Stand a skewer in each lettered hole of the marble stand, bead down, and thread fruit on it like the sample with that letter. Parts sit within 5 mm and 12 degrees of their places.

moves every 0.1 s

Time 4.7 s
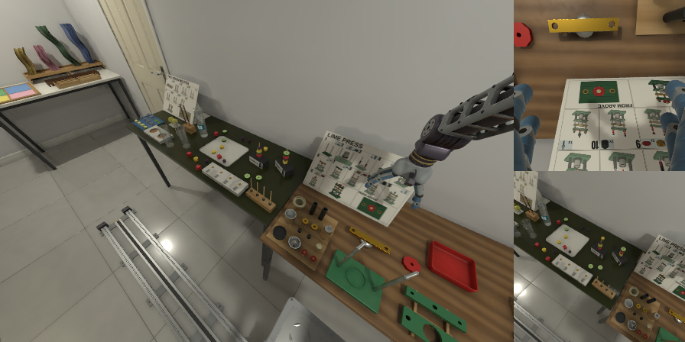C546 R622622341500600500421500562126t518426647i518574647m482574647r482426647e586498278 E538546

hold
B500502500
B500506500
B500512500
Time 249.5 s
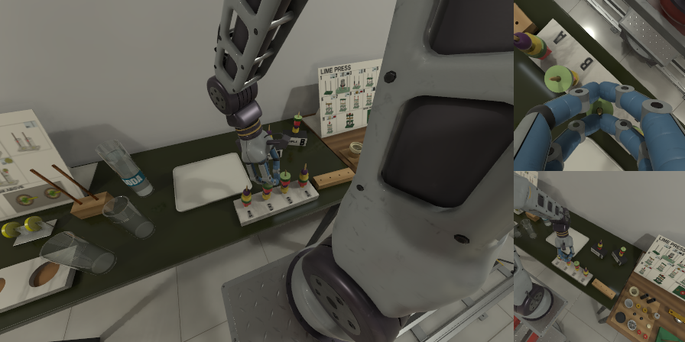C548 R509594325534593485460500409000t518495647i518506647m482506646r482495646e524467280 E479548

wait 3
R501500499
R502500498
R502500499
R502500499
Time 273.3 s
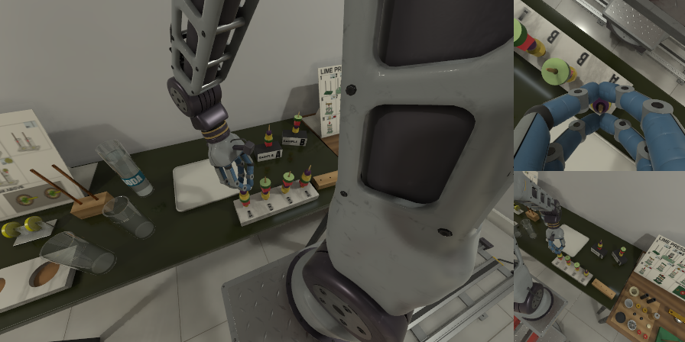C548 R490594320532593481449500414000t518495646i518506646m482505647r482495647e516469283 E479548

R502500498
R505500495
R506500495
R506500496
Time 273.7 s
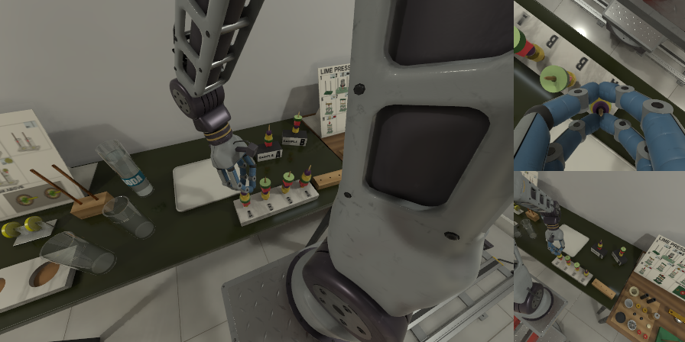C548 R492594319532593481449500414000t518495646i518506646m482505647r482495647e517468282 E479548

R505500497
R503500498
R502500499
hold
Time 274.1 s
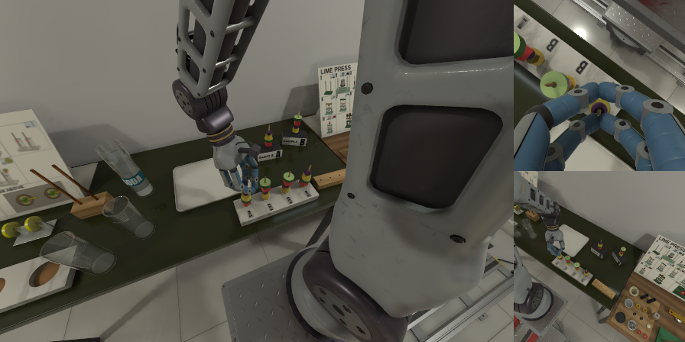C548 R494594318532593481449500414000t518495646i518506646m482505647r482495647e518468281 E479548

hold
R500499501
hold
R499500501
R498500500
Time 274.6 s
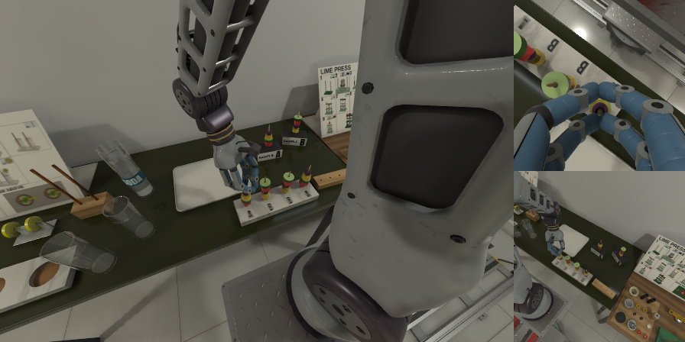C548 R493593318532593481449500414000t518495646i518506646m482505647r482495647e518468281 E479548

hold
hold
hold
hold
R500493500
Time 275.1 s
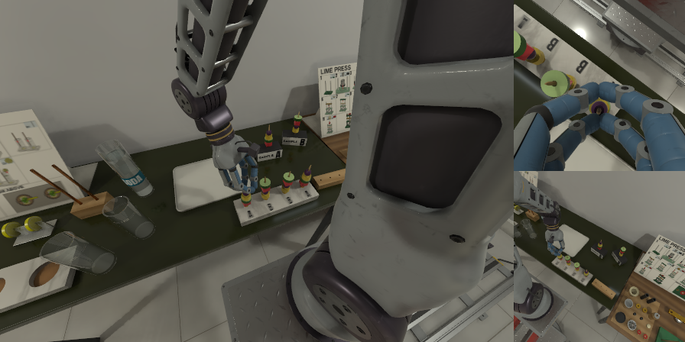C548 R493593318532593481449500414000t518495646i518506646m482505647r482495647e518468281 E479548

R500485501
R501475501
R503471503500499500500
R511477506500498500500
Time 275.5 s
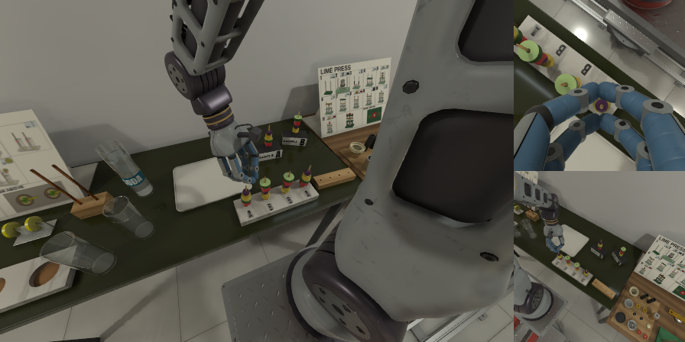C548 R494583319532593482450500413000t518495646i518506646m482505647r482495647e523466276 E479548

R519489511499497500500
R526504514499495500500
R528516516500494499500
R521524512501496499500
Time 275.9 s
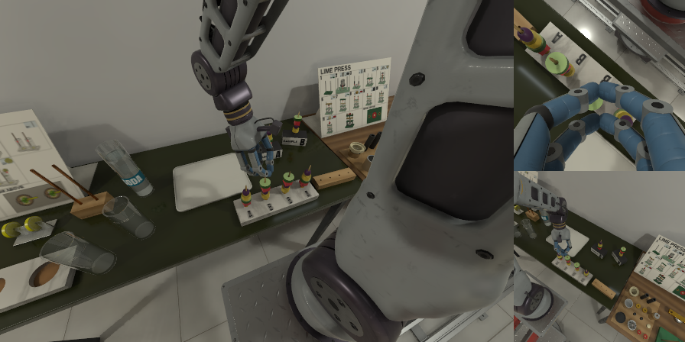C548 R505585325534593483456500410000t518495646i518506646m482505647r482495647e526466276 E479548

R511527506501497500500
R504522502
R500514501
hold
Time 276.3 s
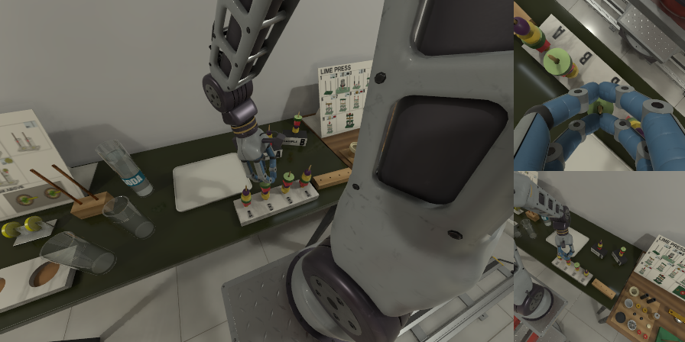C548 R507594326534593484457500410000t518495646i518506646m482505647r482495647e523467282 E479548

R500502500
hold
R500500500
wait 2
R502499498
R505498497
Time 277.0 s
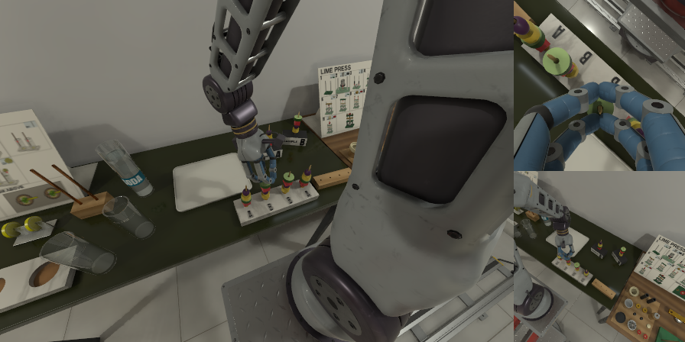C548 R507594326534593484457500409000t518495646i518506646m482505647r482495647e523467281 E479548

R506499496
R506500496
R505500497
R504500499
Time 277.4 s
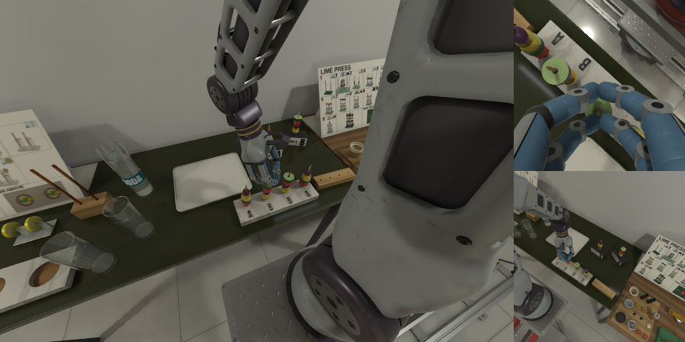C548 R509593324534593484458500409000t518495646i518506646m482505647r482495646e525467280 E479548

R503500500
hold
R499499500
hold
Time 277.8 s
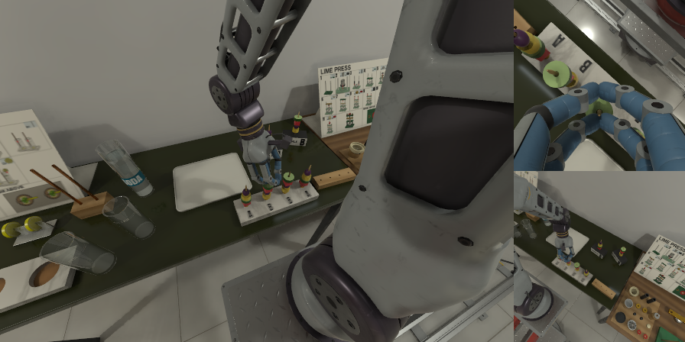C548 R510593324534593484457500409000t518495646i518506646m482505647r482495647e525467279 E479548

R498500500
R498500500
hold
hold
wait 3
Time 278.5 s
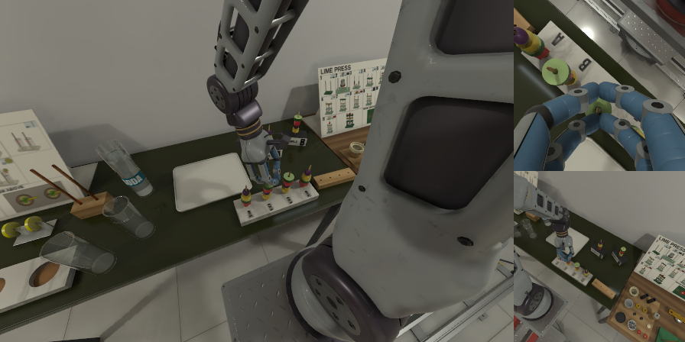C548 R509593324534593484457500409000t518495646i518506646m482505647r482495647e525467280 E479548

R500494501t500508496i500488494m500486493r500514493
R501486502t500498499i500499498m500499497r500501498
R500474501t500486500i500513500m500513499r500488500
R500465503t500483501i500517501m500517500r500483500
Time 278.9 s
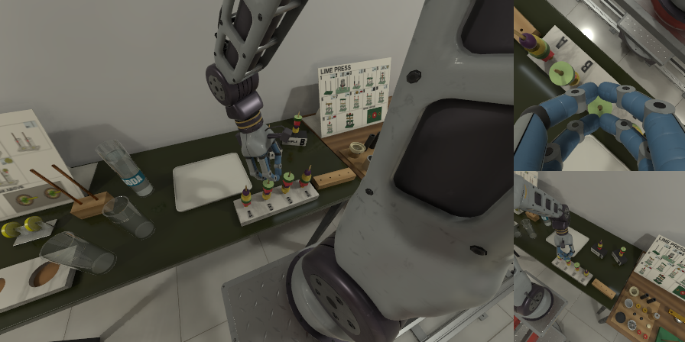C548 R510587325534593485457500410002t518490646i518508645m482508646r482492646e528466276 E479548

R500465513t500487501i500515501
R501473524
R502482528
R503489527
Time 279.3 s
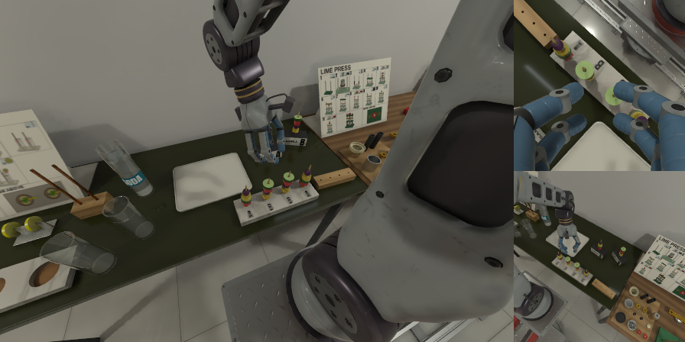C548 R510575333533593484457500409029t518477647i518522647m482522647r482478647e530465274 E479548

R502494521
R500496513
R500498506
hold
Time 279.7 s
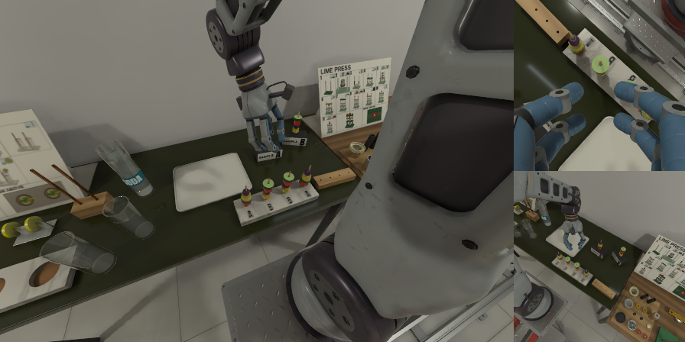C548 R510573339534593484457500410030t518477647i518523647m482523647r482477647e528466278 E479548

R500500500
hold
hold
hold
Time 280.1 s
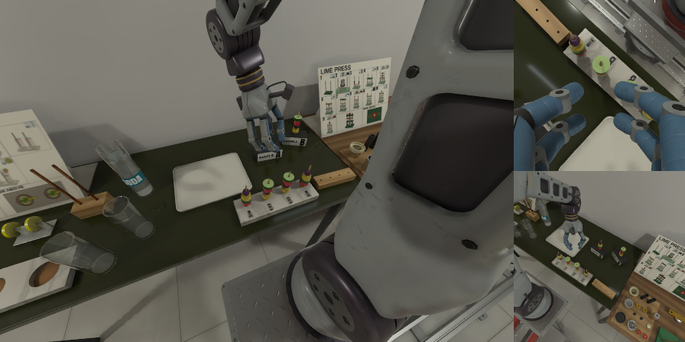C548 R510573339534593484457500409030t518477647i518523647m482523647r482477647e528466278 E479548

hold
hold
hold
hold
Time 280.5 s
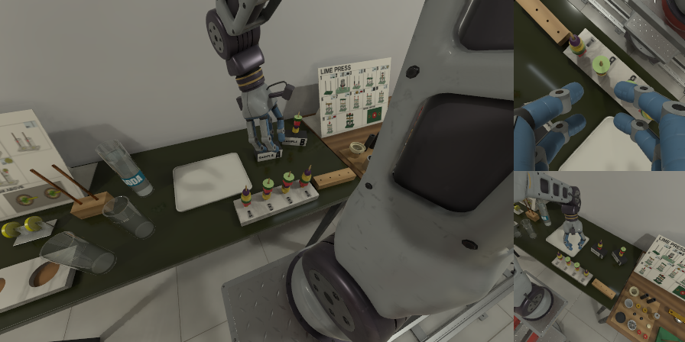C548 R510573339534593484457500409030t518477647i518523647m482523647r482477647e528466278 E479548

done
